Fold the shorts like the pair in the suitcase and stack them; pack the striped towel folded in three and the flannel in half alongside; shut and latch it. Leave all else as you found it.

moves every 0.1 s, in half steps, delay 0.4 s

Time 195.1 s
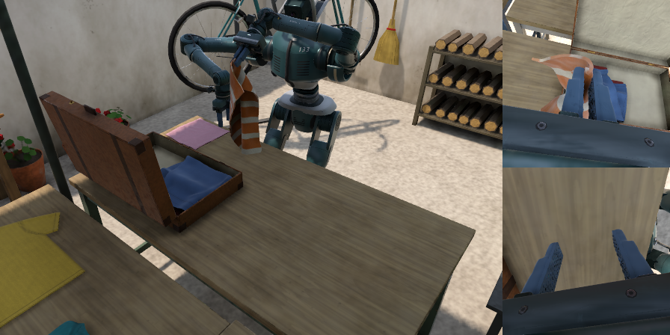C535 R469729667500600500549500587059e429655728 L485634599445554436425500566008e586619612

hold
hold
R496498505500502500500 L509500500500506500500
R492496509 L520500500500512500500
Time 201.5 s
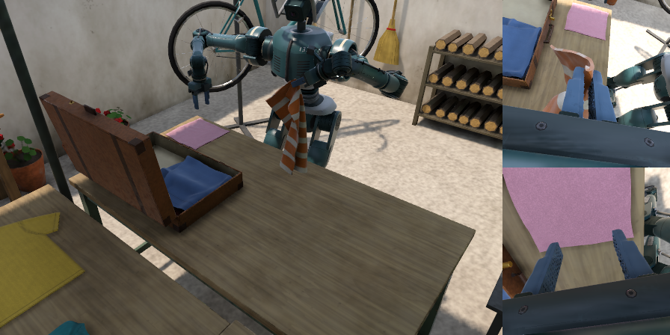C535 R441721698501600500564500577059e438662773 L539654599436554555565500576007e632659603

hold
hold
hold
hold
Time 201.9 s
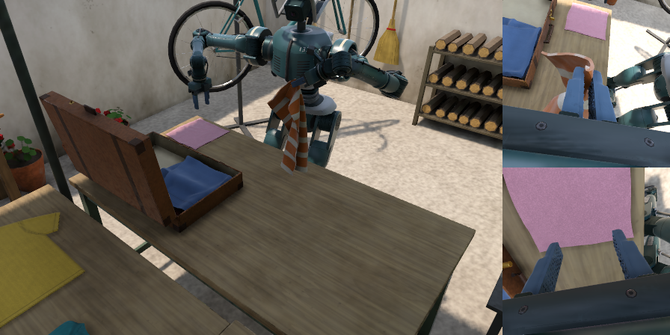C535 R441721698501600500564500577059e438662773 L539654599436554555565500576007e632659603

hold
hold
hold
hold
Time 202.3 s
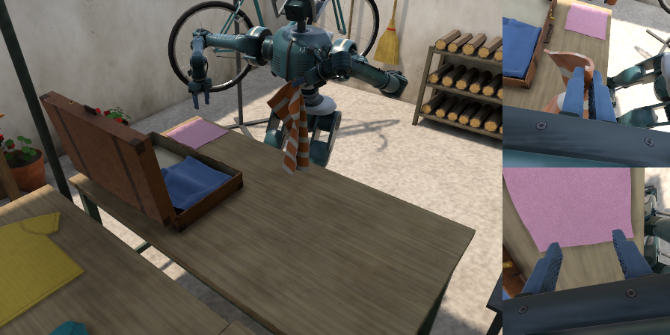C535 R441721698501600500564500577059e438662773 L539654599436554555565500576007e632659603

hold
hold
hold
hold
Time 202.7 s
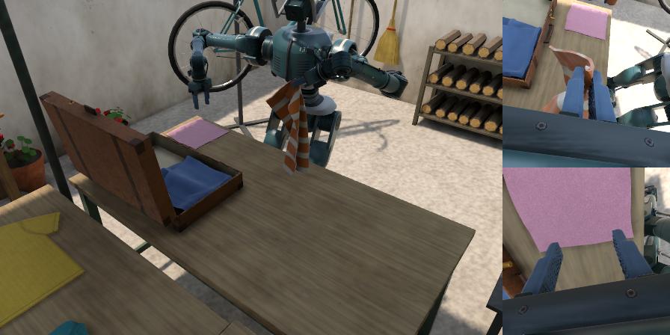C535 R441721698501600500564500577059e438662773 L539654599436554555565500576007e632659603

hold
hold
hold
hold
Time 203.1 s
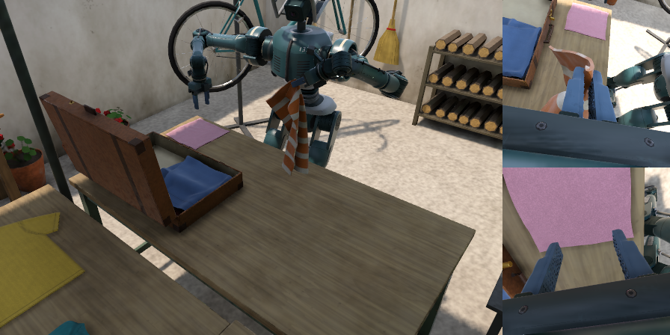C535 R441721698501600500564500577059e438662773 L539654599436554555565500576007e632659603

hold
hold
hold
hold
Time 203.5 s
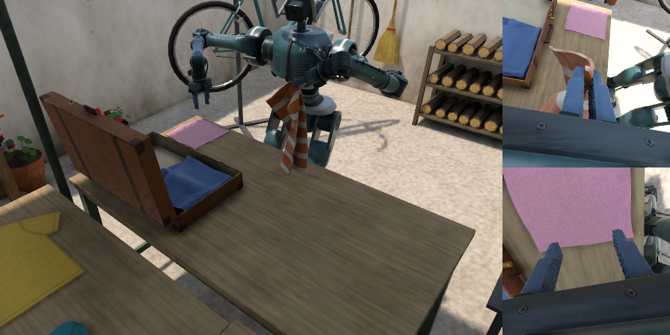C535 R441721698501600500564500577059e438662773 L539654599436554555565500576007e632659603

hold
hold
hold
hold
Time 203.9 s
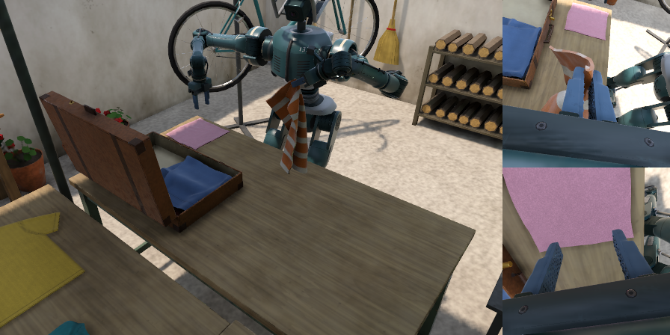C535 R441721698501600500564500577059e438662773 L539654599436554555565500576007e632659603

hold
hold
hold
hold
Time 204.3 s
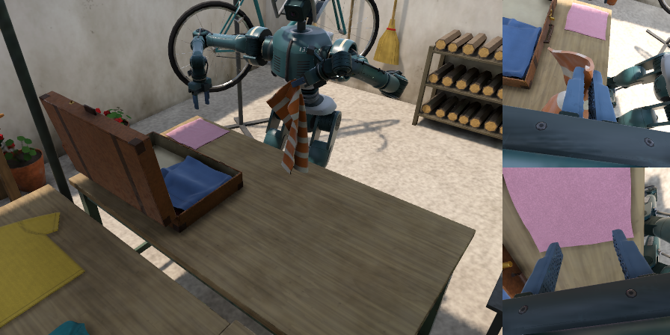C535 R441721698501600500564500577059e438662773 L539654599436554555565500576007e632659603

hold
R509492489495502496500
R519486478490502489500
R524482471487500485500
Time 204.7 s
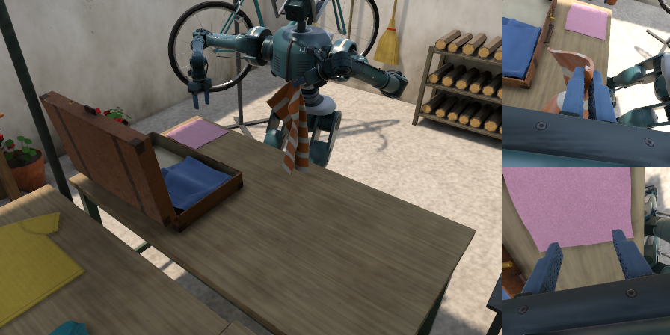C535 R441721698501600500564500577059e438662773 L539654599436554555565500576007e632659603

R526480470487498484500
R527478468486500483500
R530478465484500482500
R534476462483500479500
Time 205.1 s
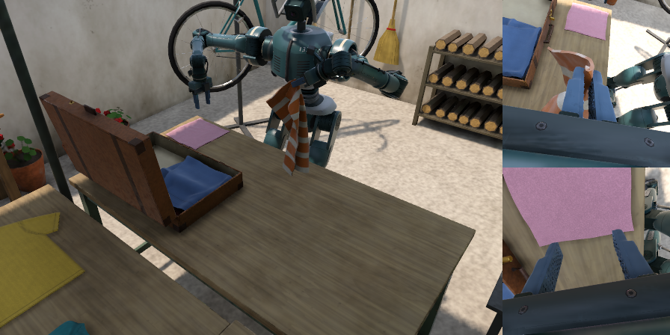C535 R443719695504600496565500576059e438662773 L539654599436554555565500576007e632659603

R535474459481500479500
R540472454481500479500
R543470451480500476500
R547468448478500475500
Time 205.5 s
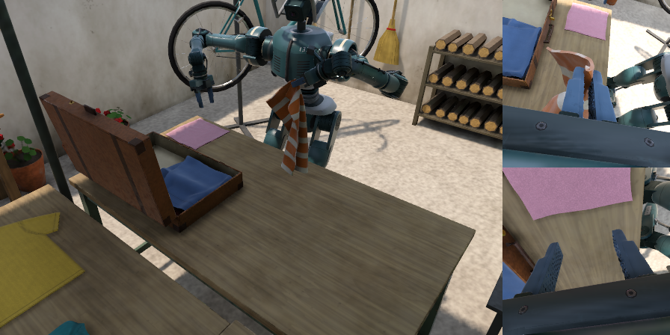C535 R449715689517598486565500576059e437661772 L539654599436554555565500576007e632659603

R550464445476500474500
R552462442477500473500
R552464440477500473500
R552464440478500475500
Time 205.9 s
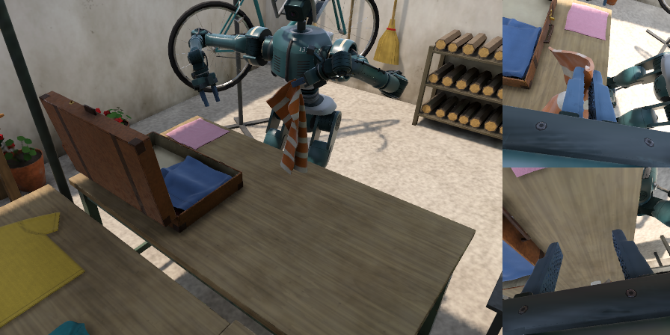C535 R457709679532591473565500576059e436660769 L539654599436554555565500576007e632659603

R554462441479498478500e489484465
R553464443479498478500e488482462
R553464443481500479500
R553468444483500479500
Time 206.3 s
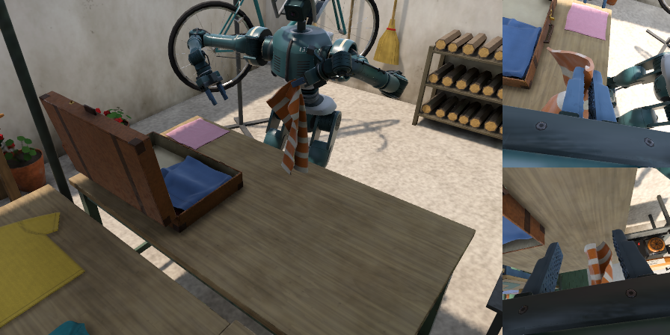C535 R468701667548577458565500576059e434659764 L539654599436554555565500576007e632659603

R549468447483500479500 L500498500
R547470448482500481500
R545472452486500483500
R543474456487500484500
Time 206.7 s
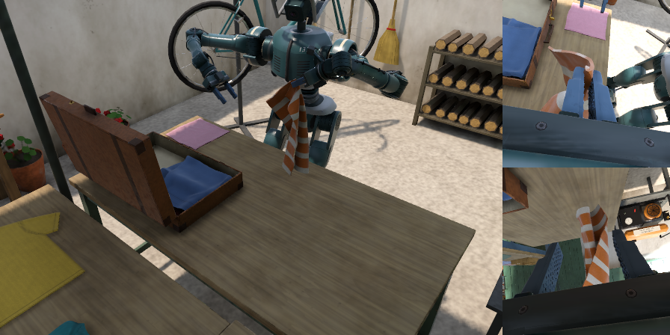C535 R480693654560561449565500576059e431656756 L539654599436554555565500576007e632659603

R540476458487500485500
R537476460487500485500
R533478464489500486500
R520488478e499498478
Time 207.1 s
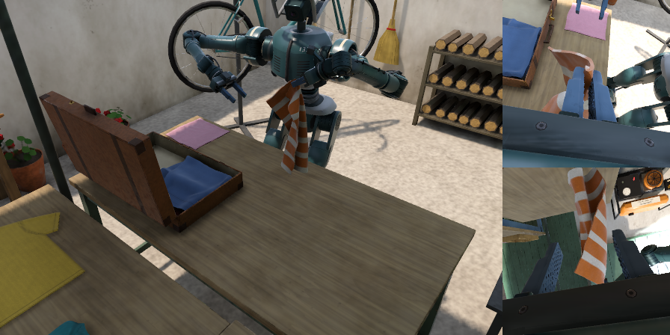C535 R490687643568546443565500576059e429656746 L539653599436554555565500576007e632659603

R508496492
hold
hold
hold
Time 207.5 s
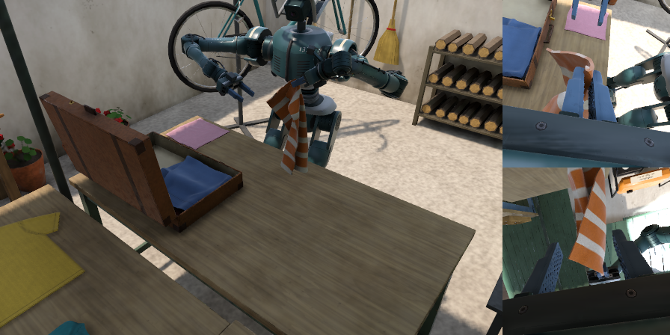C535 R498682634572533439565500576059e428658736 L539653599436554555565500576007e632658603

hold
hold
hold
hold
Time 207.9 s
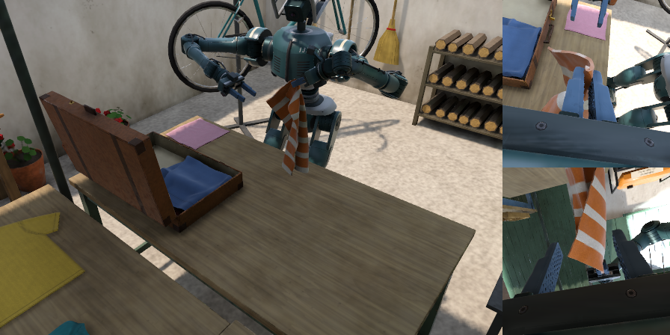C535 R499681633572532439565500576059e428657735 L539653599436554555565500576007e632659603

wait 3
R496484494501494503500
R491468485503488508497
R493462477504484511500
R496460474504482511497
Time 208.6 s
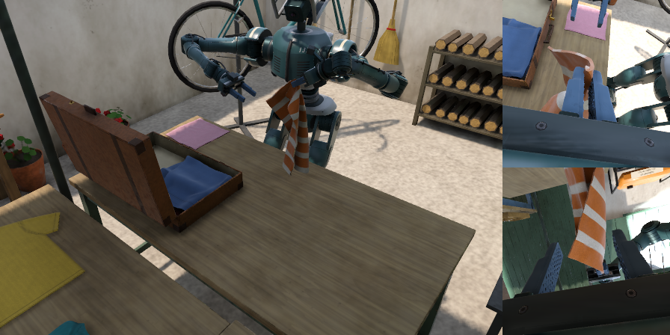C535 R499681633572533439565500576059e428657735 L539653599436554555565500576007e632659603

R499460473506480511500
R500458470508480512497
R504458465508478512500
R509460460507476514497
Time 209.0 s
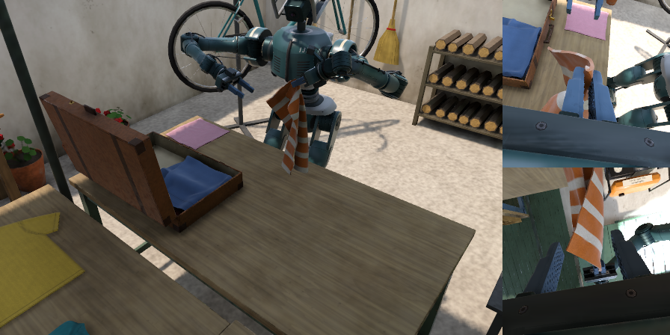C535 R498675630575538446557502582053e429654731 L539653599436554555565500576007e632659603

R513468460506474516500
R518472460508472517500
R519480460506474516500
R524486460504476515497
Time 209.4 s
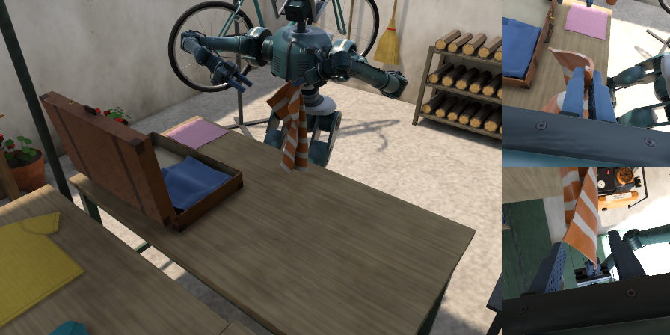C535 R498666623579547461543502590047e431648718 L539653599436554555565500576007e632659603

R528494462504478515500
R533494460503480514500
R535496461502482512500
R536498463500484511500e561484439
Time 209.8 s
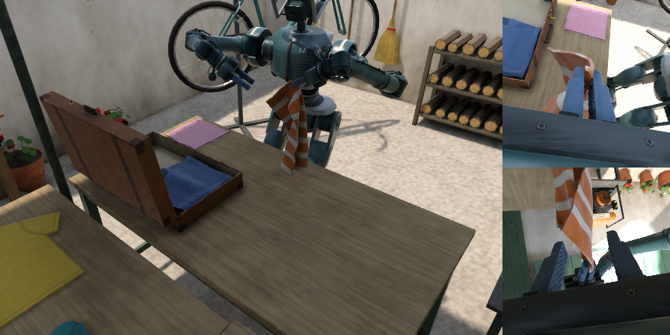C535 R502661614579558480524501597044e440642699 L539653599436554555565500576007e632659603

R535500465500484511500e565484446
R531500470500486509497
R520500480
R508500492
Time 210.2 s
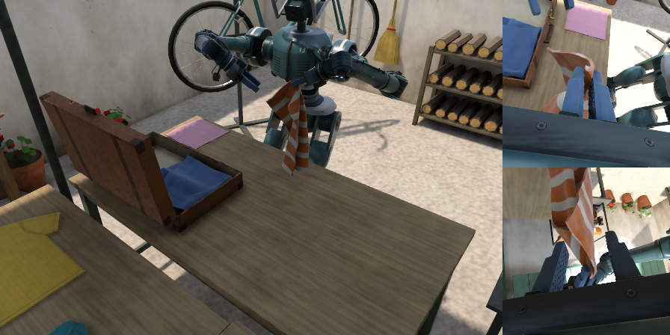C535 R508660606575566493509501600044e452639684 L539653599436554555565500576007e632659603

hold
R499500502500500500500
hold
hold
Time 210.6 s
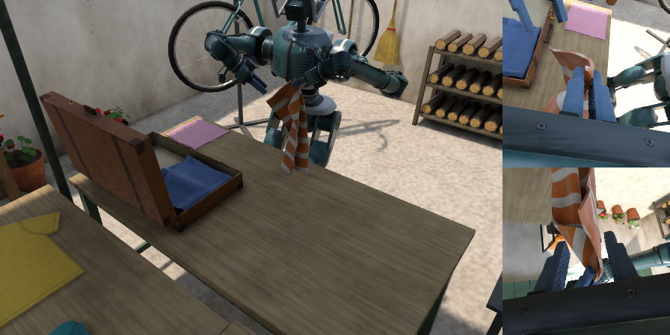C535 R514660600572570499501500600041e464637674 L539654599436554555565500576007e632659603

hold
hold
hold
hold
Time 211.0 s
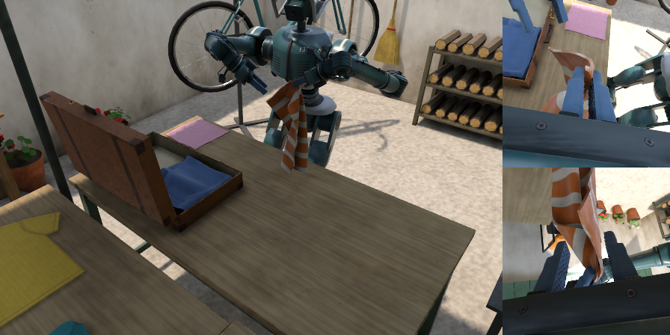C535 R514660601572570499501500600041e464637674 L539653599436554555565500576007e632659603

hold
hold
hold
hold
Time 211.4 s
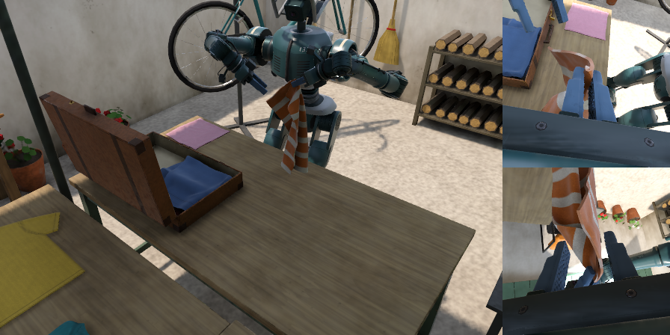C535 R514660601572570499501500600041e464637674 L539653599436554555565500576007e632659603

hold
hold
R517516501500500500497
R533532504500500500494
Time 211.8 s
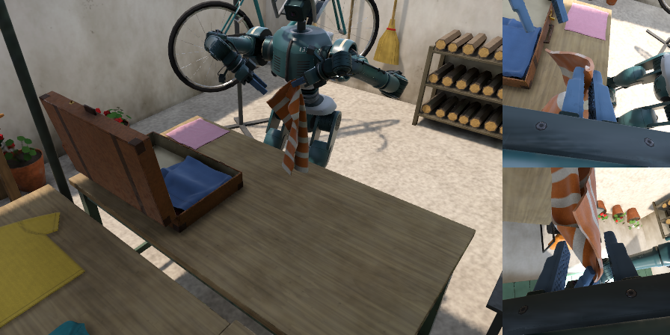C535 R514660601572570499501500600041e464637674 L539653599436554555565500576007e632659603

R535536504
R530530502500500500497
R523522501
R516516503
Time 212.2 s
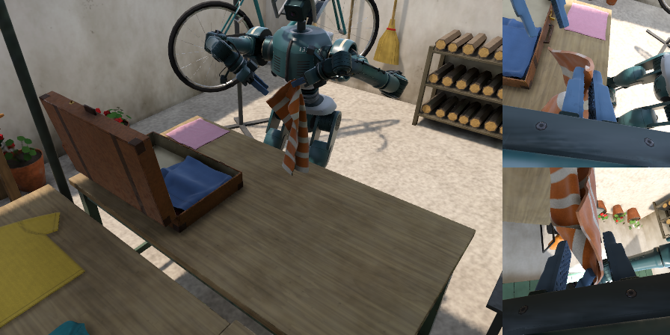C535 R516662601572570499501500600035e464637674 L539653599436554555565500576007e632659603

hold
R502502501
hold
R500500500500500500484
